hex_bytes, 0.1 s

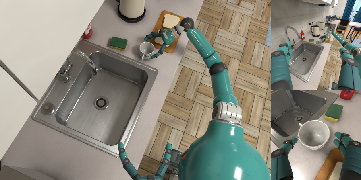R 163 1040 706, -74 64 -21, -27 0 96, 102, tips 0 -61 146, 12 59 147, -12 58 147. L 81 679 96, -3 27 96, 100 3 2, 126, tips 0 75 145, 12 -74 147, -12 -74 147. Camera 1102, 7 92 39, 100 -8 0

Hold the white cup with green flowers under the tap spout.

80080484F8008008004F98008147FE8007D77FD8007D17FE800800800800800800000800800800800800800800800800
